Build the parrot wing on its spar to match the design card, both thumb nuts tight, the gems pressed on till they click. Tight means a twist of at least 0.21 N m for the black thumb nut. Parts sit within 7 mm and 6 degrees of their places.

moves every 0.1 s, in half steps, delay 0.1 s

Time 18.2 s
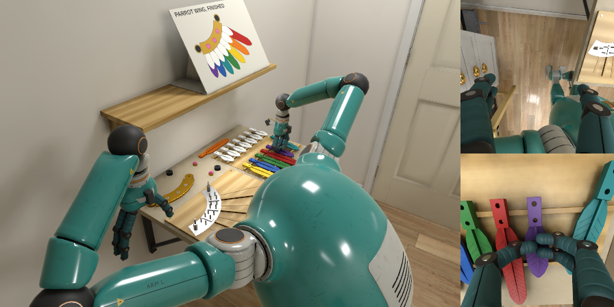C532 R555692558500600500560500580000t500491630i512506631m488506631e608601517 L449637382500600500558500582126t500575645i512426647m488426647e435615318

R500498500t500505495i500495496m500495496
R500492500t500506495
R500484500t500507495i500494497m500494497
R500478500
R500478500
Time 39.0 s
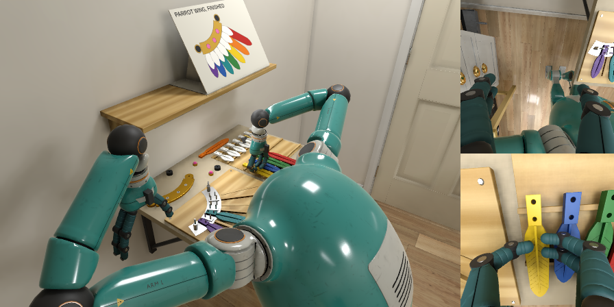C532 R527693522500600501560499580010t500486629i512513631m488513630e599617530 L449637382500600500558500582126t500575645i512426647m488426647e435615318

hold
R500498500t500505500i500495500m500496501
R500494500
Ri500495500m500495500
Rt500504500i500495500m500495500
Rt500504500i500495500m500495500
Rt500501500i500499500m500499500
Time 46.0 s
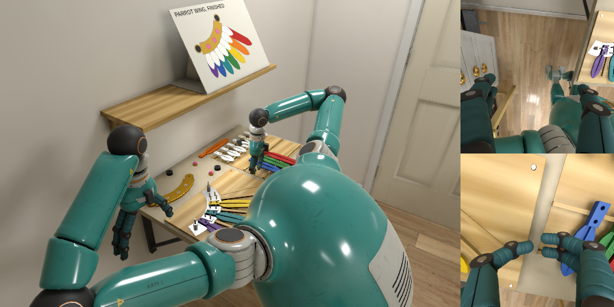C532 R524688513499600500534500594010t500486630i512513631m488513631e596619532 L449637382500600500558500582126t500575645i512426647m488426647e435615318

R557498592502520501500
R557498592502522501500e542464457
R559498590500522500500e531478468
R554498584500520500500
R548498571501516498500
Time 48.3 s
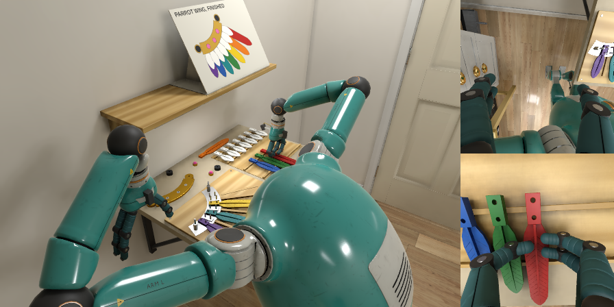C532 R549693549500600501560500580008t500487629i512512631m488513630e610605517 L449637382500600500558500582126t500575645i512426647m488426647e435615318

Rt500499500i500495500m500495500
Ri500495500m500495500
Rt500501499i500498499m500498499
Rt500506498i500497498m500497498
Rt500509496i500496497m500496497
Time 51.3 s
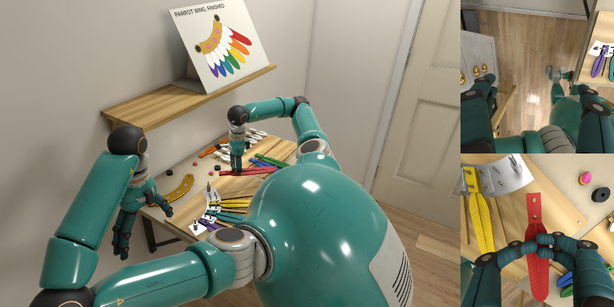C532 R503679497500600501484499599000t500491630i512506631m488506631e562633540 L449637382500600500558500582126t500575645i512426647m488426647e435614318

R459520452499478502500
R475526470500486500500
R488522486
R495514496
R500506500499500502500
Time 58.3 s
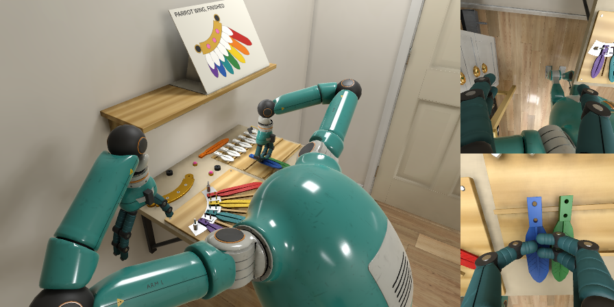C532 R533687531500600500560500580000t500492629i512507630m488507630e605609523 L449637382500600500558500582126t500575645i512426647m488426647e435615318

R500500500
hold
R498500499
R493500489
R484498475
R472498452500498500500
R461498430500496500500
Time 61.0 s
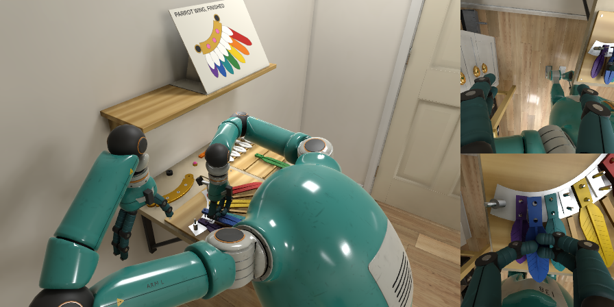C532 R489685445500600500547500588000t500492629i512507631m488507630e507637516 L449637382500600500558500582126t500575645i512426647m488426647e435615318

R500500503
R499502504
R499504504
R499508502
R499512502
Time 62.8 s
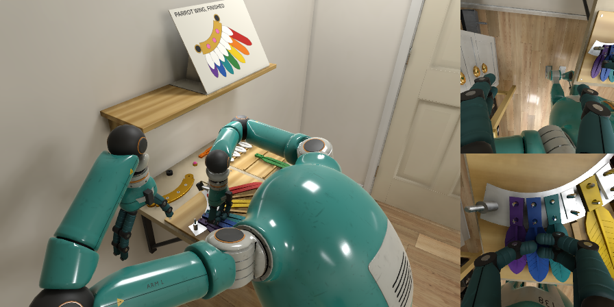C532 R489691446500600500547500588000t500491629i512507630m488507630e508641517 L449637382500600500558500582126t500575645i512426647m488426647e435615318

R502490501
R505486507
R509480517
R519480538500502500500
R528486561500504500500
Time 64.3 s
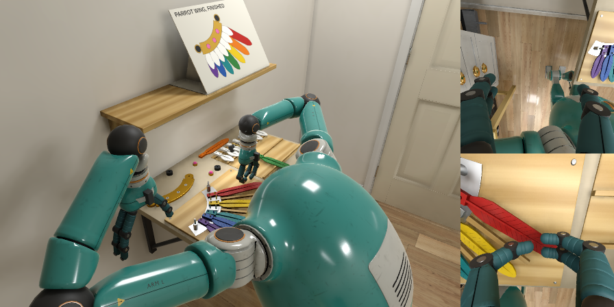C532 R514686496500600500554500584010t500486629i512513630m488513630e575629539 L449637382500600500558500582126t500575645i512426647m488426647e435614318

R552500598
R555500598501504498500
R555502600503504500500e572450448
R555502598502504501500
R550500591502504501500
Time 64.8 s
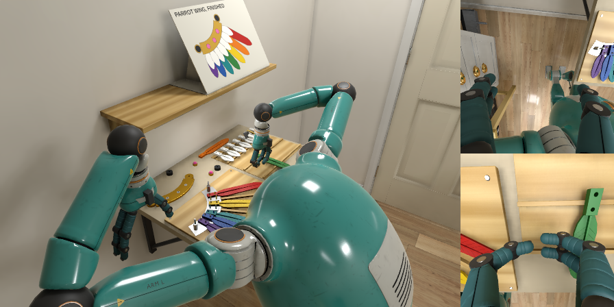C532 R529687522500600500558500582010t500486629i512513630m488513630e602613527 L449637382500600500558500582126t500575645i512426647m488426647e435615318

R545500579503504500500
R534502557
R521502537500502500500
R509500517500502500500
hold
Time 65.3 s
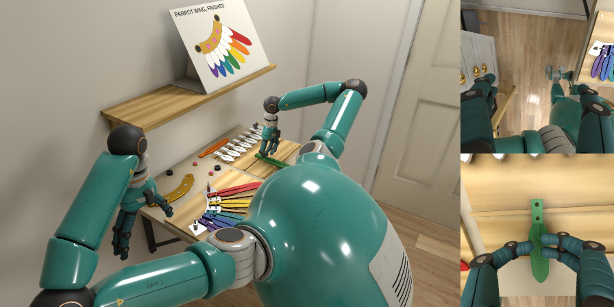C532 R540687540500600500560500580010t500486629i512513630m488513630e609608520 L449637382500600500558500582126t500575645i512426647m488426647e435615318

hold
hold
R501508498
R504516495
R504524495
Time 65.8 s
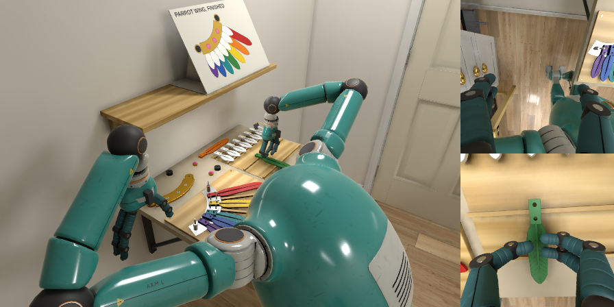C532 R540688540500600500560500580010t500486629i512513630m488513630e609608520 L449637382500600500558500582126t500575645i512426647m488426647e435615318

R502528497
R501524498
R501516498
R500508500
Rm500501501
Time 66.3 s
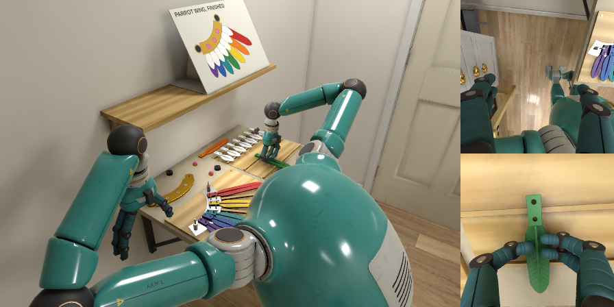C532 R541693540500600501561500580009t500486629i512512630m488513629e608608520 L449637382500600500558500582126t500575645i512426647m488426647e435615318

Rt500500501i500501501
Rm500501502
R500504500t500504501i500497501m500498502
R500500500i500496501m500496502
R500496500t500504500i500495500m500496501
Rt500504500i500495500m500495500
Rt500504500i500495500m500495500
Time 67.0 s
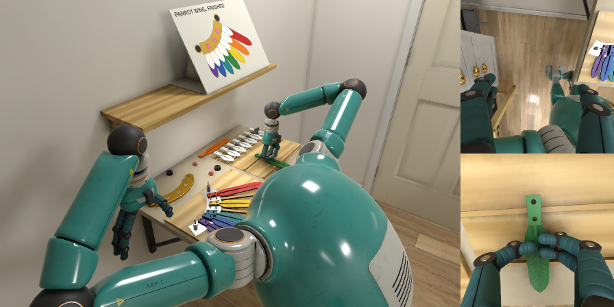C532 R541693540500600500560500580002t500490629i512509631m488509631e608608520 L449637382500600500558500582126t500575645i512426647m488426647e435615318

Rt500504500m500495500
Rt500500499i500499499m500499499
Rt500502497i500497497m500498497
R500500500
R501498498t500504498i500496499m500497499
R500492500t500505498i500496499
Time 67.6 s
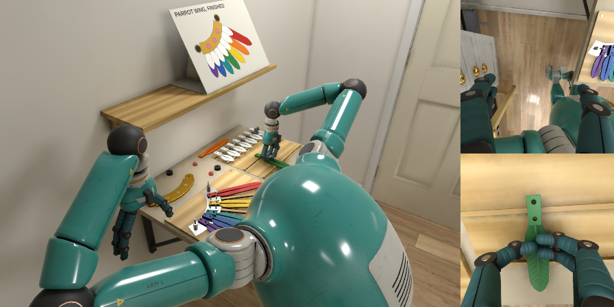C532 R541692540500600500560500580000t500491629i512506630m488507630e609608520 L449637382500600500558500582126t500575645i512426647m488426647e435615318

R500484500i500496498m500496499
R500478500i500495497
R500478500t500506496
R500484500
R500492500t500507495i500494496m500495497
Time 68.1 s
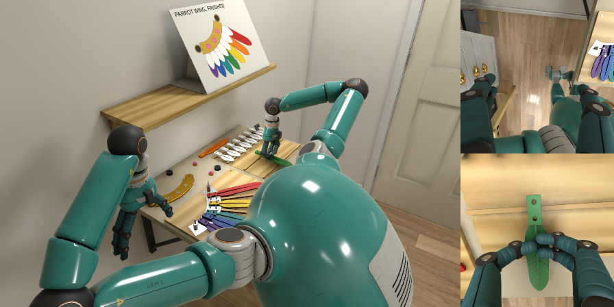C532 R541688540500600500560500580000t500491630i512506631m488506631e609607519 L449637382500600500558500582126t500575645i512426647m488426647e435615318

hold
hold
R493498489500498500500
R486498476500496500500
R474498456500492500500
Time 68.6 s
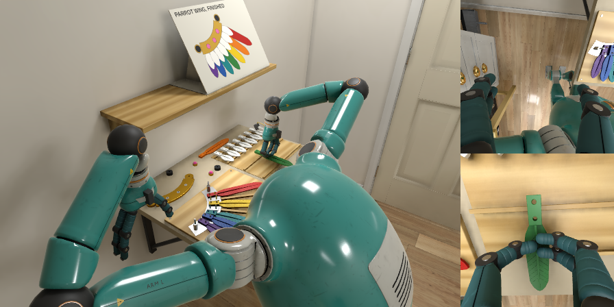C532 R540687538500600500560500580000t500491630i512506631m488506631e610607519 L449637382500600500558500582126t500575645i512426647m488426647e435615318

R461496436500488500500
R451496420498486499500
R447496412498484499500
R447496409498484499500
R447496409498484499500
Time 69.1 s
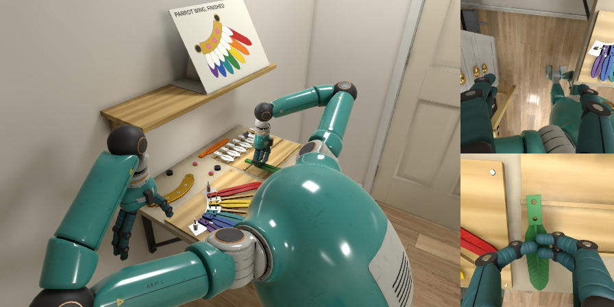C532 R530686522500600500551500586000t500492630i512506631m488506631e603612526 L449637382500600500558500582126t500575645i512426647m488426647e435615318

R445496408500484500500e411560554
R445496408500484500500
R445494408498484499500
R445496408498484499500
R447496409498484499500
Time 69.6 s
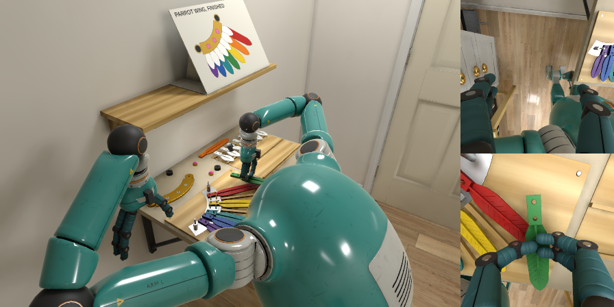C532 R513685495500600501536499593000t500491630i512506631m488506631e576628539 L449637382500600500558500582126t500575645i512426647m488426647e435615318

R448496408498484499500e357532493
R448496408497484500500e362520477
R450498409499484502500e366516462
R456500417500484500500e381512457
R464502430500488500500
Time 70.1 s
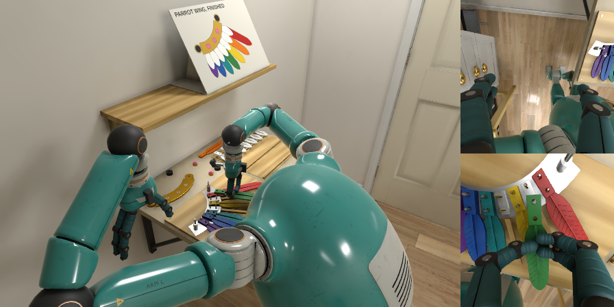C532 R500684473500600500523500597000t500492630i512506631m488506631e538637536 L449637382500600500558500582126t500575645i512426647m488426647e435615318

R475502452499492502500
R485502470499494502500
R494502488
R498500496
hold
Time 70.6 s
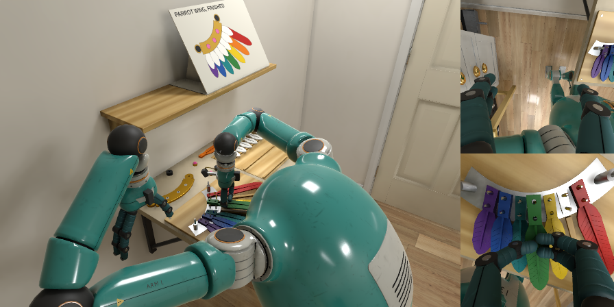C532 R494684461500600500516500599000t500492630i512506631m488506631e523639529 L449637382500600500558500582126t500575645i512426647m488426647e435615318

hold
R502502501
R502506501
R502510501
R500514500
R500520500
R500524500
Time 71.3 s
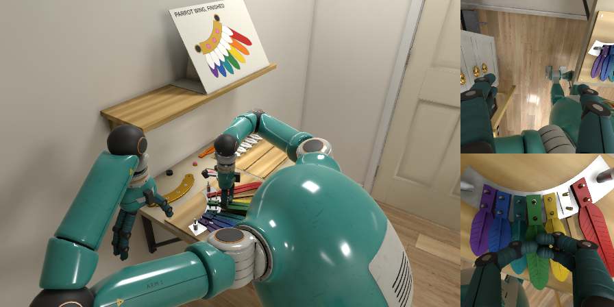C532 R494686461499600500516500599000t500492630i512506631m488506631e523640529 L449637382500600500558500582126t500575645i512426647m488426647e435615318

R500522500
R500514500
R500508500
hold
hold
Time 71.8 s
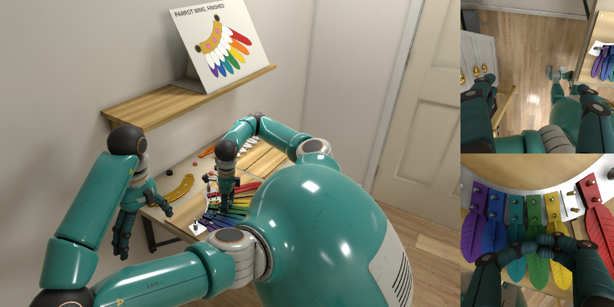C532 R495691461499600500516500599000t500492630i512506630m488506631e524643529 L449637382500600500558500582126t500575645i512426647m488426647e435615318

R500500500t500506496i500495498m500496499
Rt500502498i500498499m500499499
Rt500499500i500501500m500501500
R500498500t500498500i500502500m500502500
R500496500t500496500i500504500m500504500
R500492503t500495500i500506500m500506500
R499488517500504500500
R500486536500506500500
R499488563500510500500
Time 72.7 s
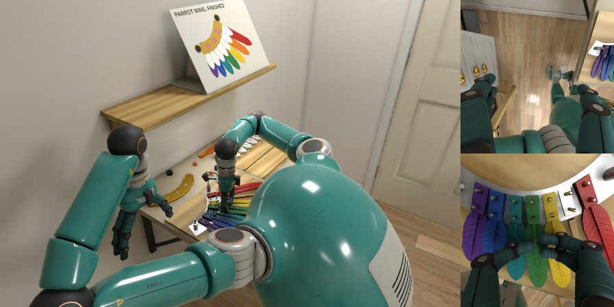C532 R494689463499600500517500599008t500487630i512511630m488512631e525642530 L449637382500600500558500582126t500575645i512426647m488426647e435615318

R497490584500514500500
R496494599500516500500
R495496606500516500500e590482528
R495498609500518500500e588480521 Le501498498
R497498610502518501500e578486514
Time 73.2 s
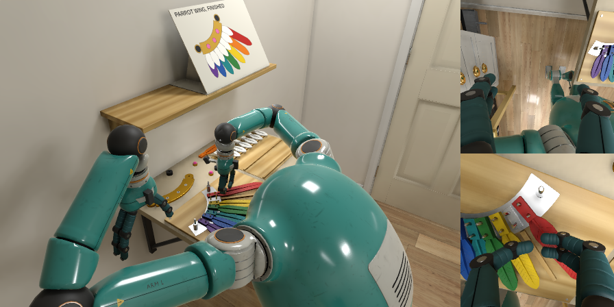C532 R494687485500600500529500596010t500486630i512513631m488513631e545638538 L449637382500600500558500582126t500575645i512426647m488426647e435615318

R497500610502518501500e568484508
R497502610502518501500
R495500609502516501500
R495500609502516501500
R497500610502518501500
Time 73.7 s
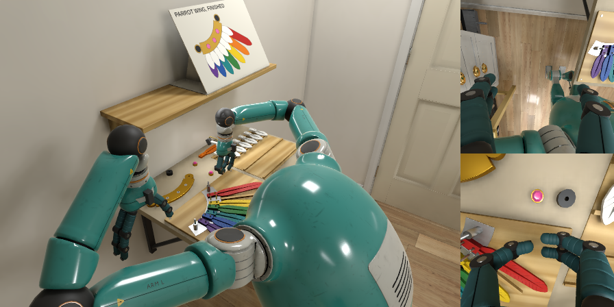C532 R493687512500600500543500590010t500486630i512513631m488513631e563635541 L449637382500600500558500582126t500575645i512426647m488426647e435615318

R498500608502518501500
R497502600501516498500
R497502587501514498500
R497500562502510501500
R500500538502506501500
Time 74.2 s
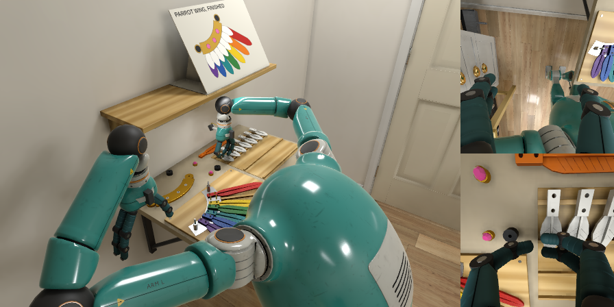C532 R493687542500600499558500582010t500486630i512513631m488513631e567635541 L449637382500600500558500582126t500575645i512426647m488426647e435615318

R501500518
hold
hold
R498500499
hold
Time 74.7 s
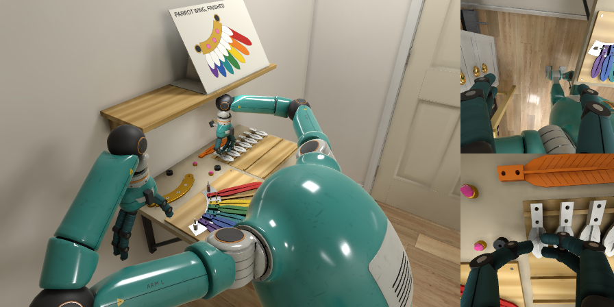C532 R493687547500600500560500580010t500486630i512513631m488513631e567635541 L449637382500600500558500582126t500575645i512426647m488426647e435615318

R501506498500502500500
R503514500
R506524499
R506528499
R503522500
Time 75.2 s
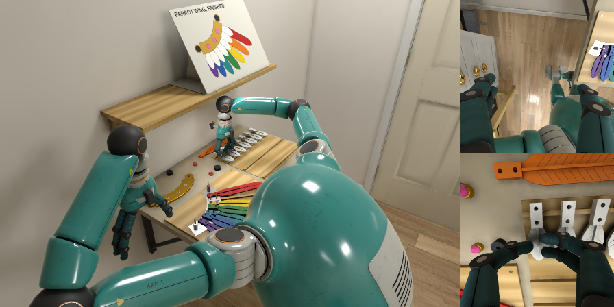C532 R493690547500600500560500580010t500486630i512513631m488513631e567636541 L449637382500600500558500582126t500575645i512426647m488426647e435615318

R500514500
hold
R500502500
hold
R500502500
Rt500505500i500496500m500496500
R500498500t500506500i500495500
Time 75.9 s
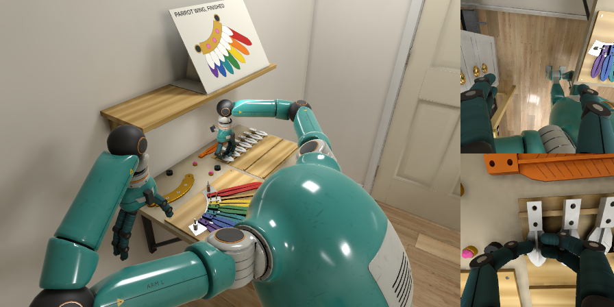C532 R494693547500600500560500580010t500486630i512513631m488513630e568637541 L449637382500600500558500582126t500575645i512426647m488426647e435615318

R500494500i500495500m500495500
Rt500504500i500495500m500495500
Rt500504500i500495500m500495500
Rt500500499i500499499m500499499
Rt500503497i500497498m500498498
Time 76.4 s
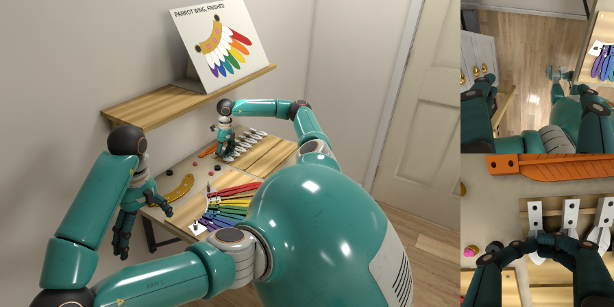C532 R494693547500600500560500580000t500492630i512507631m488507631e568636541 L449637382500600500558500582126t500575645i512426647m488426647e435615318

Rt500506495i500495496m500496497
hold
R500496500t500507496i500494497m500495498
R500492500
R500484500m500495497
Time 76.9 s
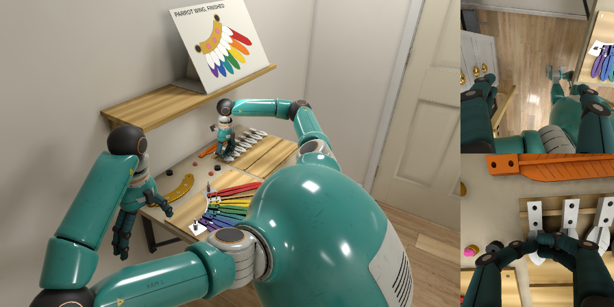C532 R494692547500600500560500580000t500492630i512507631m488507630e568636541 L449637382500600500558500582126t500575645i512426647m488426647e435615318

R500478500t500507495
R500478500
R500484500
R500490500
hold
